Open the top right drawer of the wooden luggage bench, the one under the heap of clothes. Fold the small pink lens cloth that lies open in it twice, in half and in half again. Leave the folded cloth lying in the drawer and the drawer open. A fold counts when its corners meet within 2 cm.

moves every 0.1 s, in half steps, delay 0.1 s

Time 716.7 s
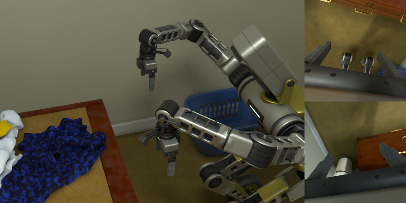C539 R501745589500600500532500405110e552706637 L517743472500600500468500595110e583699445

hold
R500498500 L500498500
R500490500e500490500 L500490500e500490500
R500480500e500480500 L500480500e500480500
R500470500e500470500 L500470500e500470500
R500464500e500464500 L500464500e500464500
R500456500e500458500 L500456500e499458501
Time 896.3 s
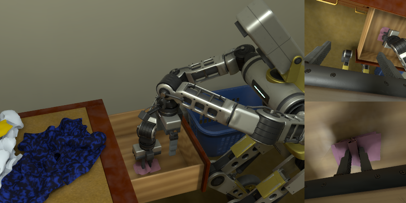C539 R502813528499600502594500535020e534740590 L517719472500600500468500595110e583676445

hold
R500506503501500499494
R501506501
R501506501500500500493
hold
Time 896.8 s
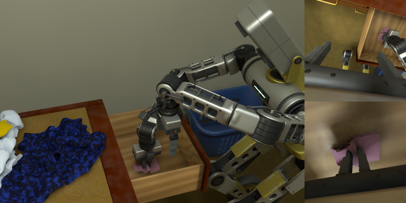C539 R502813528499600503594500535011e534740590 L517719472500600500468500595110e583676445

R500506503500500500495
R501506501501500499495
R501506501501500499495
R501506501500500500495
hold
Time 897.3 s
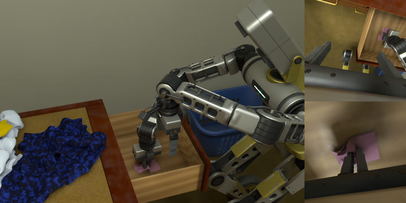C539 R502812528499600503594500535009e534740590 L517719472500600500468500595110e583676445

hold
hold
R500506503501500499510
R500506503501500499507
R501508501500500500504
R501504501
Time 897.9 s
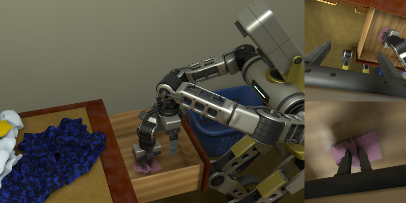C539 R502813528499600503594500535016e534740590 L517719472500600500468500595110e583676445

R500504503
hold
hold
R501506501501500499507
R500506500501500499514
hold
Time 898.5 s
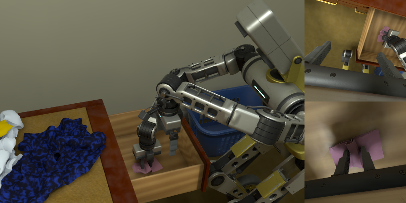C539 R502813528499600503594500535034e534740589 L517719472500600500468500595110e583676445

R500506503500500500507
hold
R501506501500500500507
hold
R500506503
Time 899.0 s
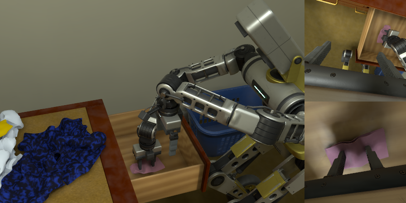C539 R502813528499600502594500535048e534740590 L517719472500600500468500595110e583676445

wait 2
R500500503
R500496503
R499488501
R501484499500500500490
R507488496500494500491
R511496492500488500500
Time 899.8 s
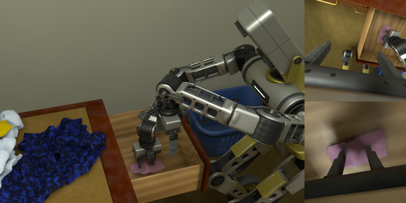C539 R503810528499600502593500536038e533739591 L517719472500600500468500595110e583676445

R509506495
R503512497
R500514500
R500512500
R500506500500498500500
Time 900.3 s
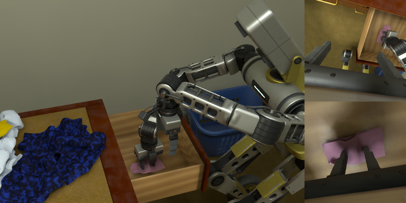C539 R504812527499600503592500540039e534740590 L517719472500600500468500595110e583676445

R500502500500498500497
hold
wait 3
R499502501
R499504501501500501500
R499504501501500501503
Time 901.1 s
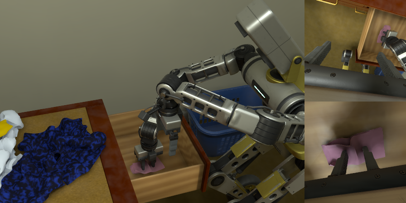C539 R504813527499600502591500541036e534740590 L517719472500600500468500595110e583676445

R500504500
R500506500501500501493
hold
R499506501500500500495
R500506500
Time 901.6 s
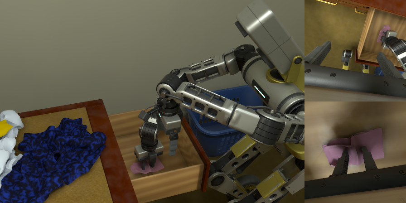C539 R504813527498600503591500541028e534740589 L517719472500600500468500595110e583676445

R500506500500502500495
R499506501
R500506503500500500494
R500506500
hold
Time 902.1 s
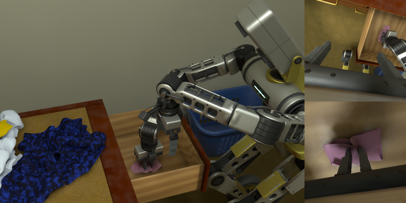C539 R504813527498600503591501541018e534740589 L517719472500600500468500595110e583676445

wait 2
R501506501501500499507
R500504503501500499514
R501504501
R500504500500500500508
hold
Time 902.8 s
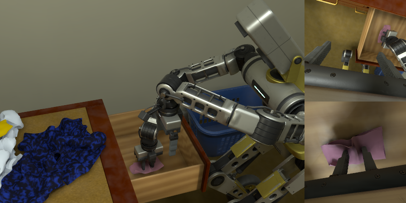C539 R504813527499600503591500541032e534740589 L517719472500600500468500595110e583676445

R500504503500500500503
hold
R500502500
R500498500
R500492500
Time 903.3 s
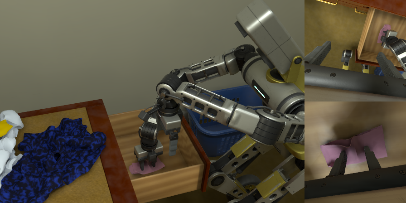C539 R504813527499600503591500541042e534740589 L517719472500600500468500595110e583676445

R500484500
R501476499501500501514
R500476497506500503500
R497482497510500504522
R499494496508500503500
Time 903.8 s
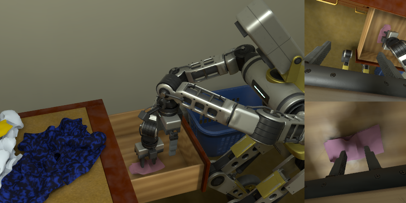C539 R504807527496600507591500541054e533738588 L517719472500600500468500595110e583676445

R502504496504500502500
R503516494503500500500
R502522493
R502522493500498500500
R500516494
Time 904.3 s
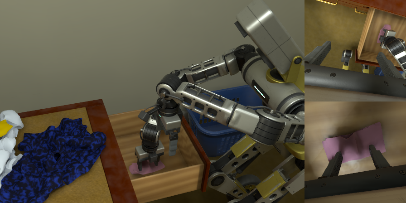C539 R504811525496599510591500541064e533739585 L517719472500600500468500595110e583676445

R500508497
hold
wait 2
R503504500500498500500
R504508502
R503508503
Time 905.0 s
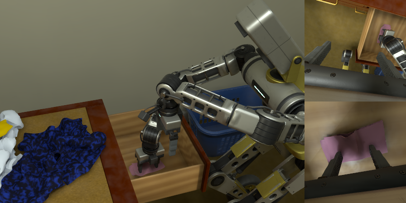C539 R505813525495599509591500542064e534740584 L517719472500600500468500595110e583676445

R501510501500500500494
hold
R501510501500500500494
R501508501
R501508501501500501494
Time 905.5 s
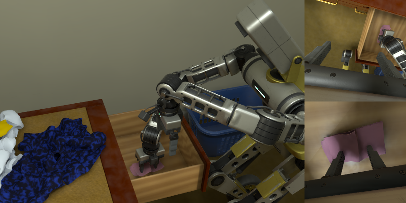C539 R505813525495599509591500543054e534740584 L517719472500600500468500595110e583676445

hold
R501508501500500500495
hold
R500508503500500500495
R501508501
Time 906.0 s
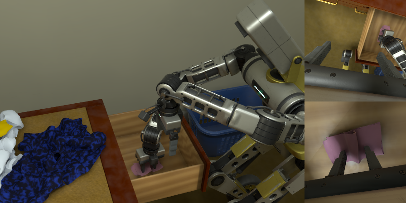C539 R505813525495599509590500543039e534740584 L517719472500600500468500595110e583676445

R501508501500500500494
hold
R500508503
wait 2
R501502501
R501496501
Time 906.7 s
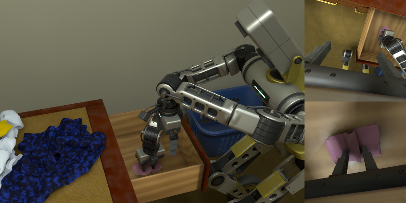C539 R505812525495599509590500543033e534740585 L517719472500600500468500595110e583676445

R500492500
R500490500500500500514
R506494503
R510498504
R508504503
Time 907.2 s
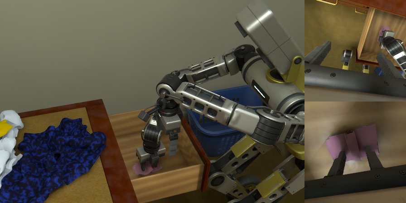C539 R506811525495599509590500543047e534740586 L517719472500600500468500595110e583676445

R501508501
R500508500
R500508500
hold
hold
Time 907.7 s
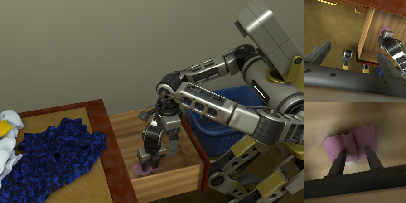C539 R506812525496599509590500543047e534741586 L517719472500600500468500595110e583676445

R500502500
hold
R500504500
R500506500501500501500
hold
R499508499500500500494
R497508500
R496508498500500500495
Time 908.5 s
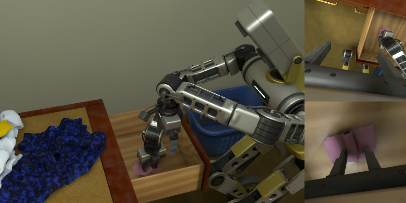C539 R506813525496599510590500543041e534741585 L517719472500600500468500595110e583676445

R493508498
R494508497501502501495
R493508498
R494508500500500500495
R494508500
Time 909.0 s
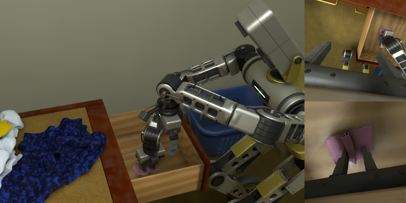C539 R505813525496599510591500542027e534740584 L517719472500600500468500595110e583676445

R493508498499500501495
R493508498
hold
R497508500
hold
hold
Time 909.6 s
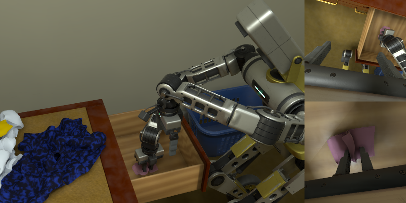C539 R504813524496599509591500542023e534740583 L517719472500600500468500595110e583676445

R499502501
R499496499
R499494496500500500500
R499494493496500498500
R500498492494500497500
R502502490494500497497
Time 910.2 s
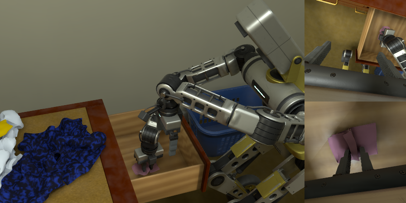C539 R504812523497600507591500542022e534740583 L517719472500600500468500595110e583676445

R500504492496500498500
hold
hold
R501500499500500500494
R500502500
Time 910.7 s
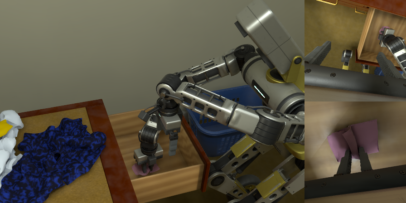C539 R504812522497600506591500542014e534741583 L517719472500600500468500595110e583676445

R497502500500500500496
hold
R499500499
hold
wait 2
R497500500497500500505
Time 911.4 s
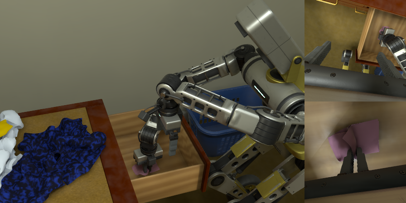C539 R503812522498600506591500542010e534741582 L517719472500600500468500595110e583676445

R497498503
R497498508500500500500
R496498510504500502500
R496502510
R497506506504500502500
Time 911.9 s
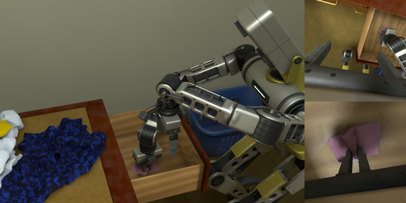C539 R502812523497600506591500542015e534740584 L517719472500600500468500595110e583676445

hold
hold
hold
R501502501
R501506501500498500500
R501508501501498501497
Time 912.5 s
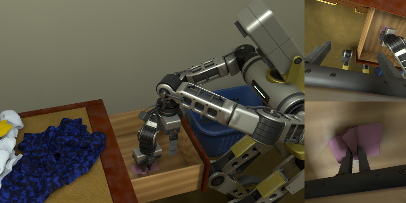C539 R502813524496600507590500543015e534741583 L517719472500600500468500595110e583676445

R501510501503500500509
R501510501501500499507
R499510501
R494510500500500500506
R493508498
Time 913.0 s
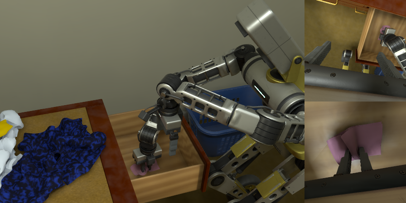C539 R502813523496600508590501543026e534741583 L517719472500600500468500595110e583676445

R493508498501500499505
R494508500
R496508501
hold
hold
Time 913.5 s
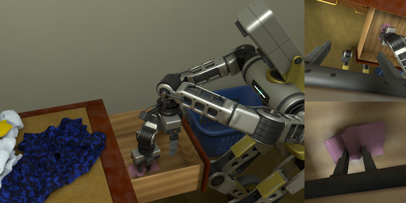C539 R500813523496600508590500543031e534740581 L517719472500600500468500595110e583676445

hold
R501506501500500500507
R500504500500500500514
hold
R500504503501502499508
R501504501
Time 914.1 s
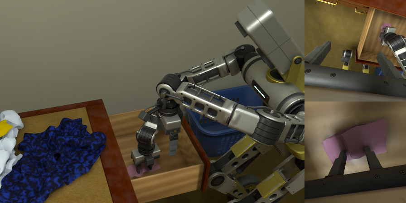C539 R500813523496600508590500543052e534740581 L517719472500600500468500595110e583676445

R501504501500500500507
hold
R500504503501500499507
hold
R500504500
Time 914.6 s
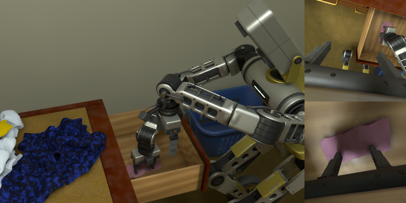C539 R500813523496600508590500543066e534740581 L517719472500600500468500595110e583676445

hold
hold
R506504503
R511504506
R513504507
R513504507
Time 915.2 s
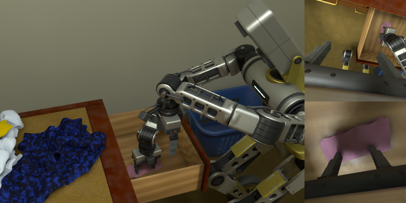C539 R502813524496600508590500543066e534741583 L517719472500600500468500595110e583676445

R513504507
R513504507
R510500504
R504494502
R500486503
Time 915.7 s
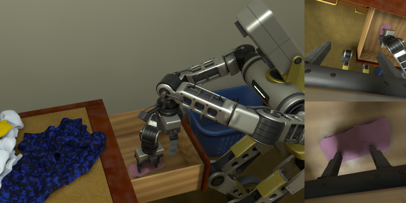C539 R504812525496600508590500543066e534741585 L517719472500600500468500595110e583676445

R496480501500500500490
R482480501496496498500
R465482498490492496489
R446488490489494494500
R440494480490494496497
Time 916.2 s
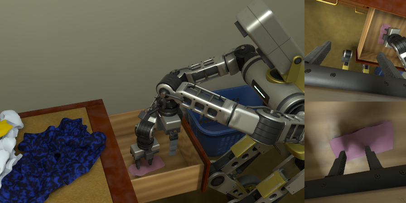C539 R498808525498600503589500546045e533739586 L517719472500600500468500595110e583676445

R451500481
R471504489
R486502494
hold
hold
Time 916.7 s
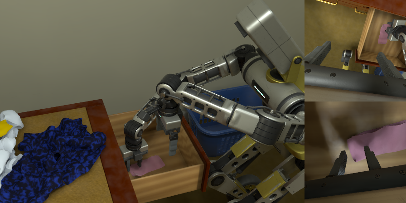C539 R489808521500600500588500548042e534737576 L517719472500600500468500595110e583676445

hold
R500512500
R500522500500502497497
R499524499502502496500
R499520499503500494500
R501512499
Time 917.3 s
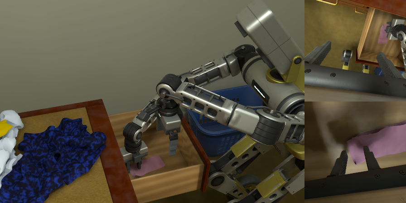C539 R489811521501600501588499547039e535738573 L517719472500600500468500595110e583676445

hold
hold
hold
R499502501
R500502503500500503495
hold
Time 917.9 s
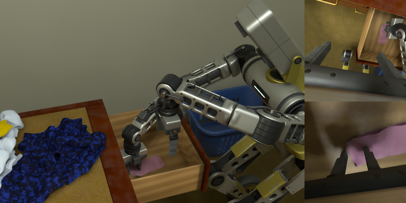C539 R489813521503600501588497547039e536739571 L517719472500600500468500595110e583676445

R503502503500500500495
R506502503
R506502503500500500494
R506502503
R506502503500500500496
